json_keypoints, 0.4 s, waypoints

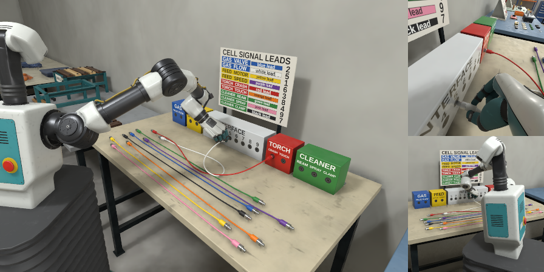R 471 -623 57, 39 -31 -87, -63 -78 0, 3, tips 16 34 125, 16 59 125, 6 45 63, -10 43 56, -22 42 51. Base. Camera -652 -670 587, 90 11 -42, 13 -99 1
{"arm": {"points": [424.1, -585.8, 160.7, 477.8, -614.5, 56.7, 463.3, -632.5, 56.7], "thumb": [16.4, 33.7, 124.7], "index": [15.9, 58.7, 125.5], "middle": [6.4, 45.1, 62.5], "ring": [-10.4, 43.2, 56.0], "little": [-22.1, 42.0, 50.7]}, "base": [0.0, 0.0, 0.000]}

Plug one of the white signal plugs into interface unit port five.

{"arm": {"points": [427.8, -587.3, 160.4, 480.5, -617.4, 56.4, 467.9, -633.0, 56.4], "thumb": [17.5, 45.4, 121.1], "index": [17.6, 48.0, 121.8], "middle": [6.4, 45.2, 62.4], "ring": [-10.7, 42.7, 55.6], "little": [-21.4, 41.2, 51.2]}}
